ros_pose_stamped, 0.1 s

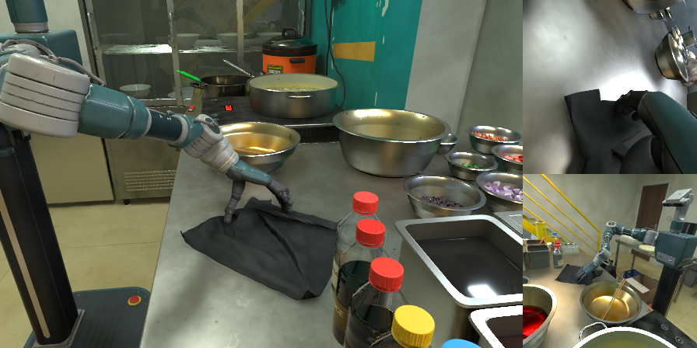R 549 -261 807, 9 -30 -95, 97 23 2, 96, tips 11 -25 116, 21 117 118, 4 117 120, -13 116 116, -28 113 96. Camera 474 -988 1253, 10 90 -43, 99 -12 0
pose: {position: {x: 0.5489, y: -0.2613, z: 0.8066}, orientation: {x: 0.614, y: 0.773, z: -0.089, w: 0.128}}
gripper: {position: 0.0960}
thumb: {thumb_x: 0.0109, thumb_y: -0.0248, thumb_z: 0.1163}
index: {index_x: 0.0208, index_y: 0.1173, index_z: 0.1176}
middle: {middle_x: 0.0039, middle_y: 0.1165, middle_z: 0.1196}
ring: {ring_x: -0.0127, ring_y: 0.1156, ring_z: 0.1163}
little: {little_x: -0.0282, little_y: 0.1130, little_z: 0.0959}

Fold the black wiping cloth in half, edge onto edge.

pose: {position: {x: 0.5458, y: -0.2633, z: 0.7994}, orientation: {x: 0.615, y: 0.773, z: -0.089, w: 0.127}}
thumb: {thumb_x: 0.0169, thumb_y: -0.0318, thumb_z: 0.1102}
index: {index_x: 0.0218, index_y: 0.1258, index_z: 0.1100}
middle: {middle_x: 0.0039, middle_y: 0.1229, middle_z: 0.1143}
ring: {ring_x: -0.0127, ring_y: 0.1217, ring_z: 0.1123}
little: {little_x: -0.0292, little_y: 0.1187, little_z: 0.0908}
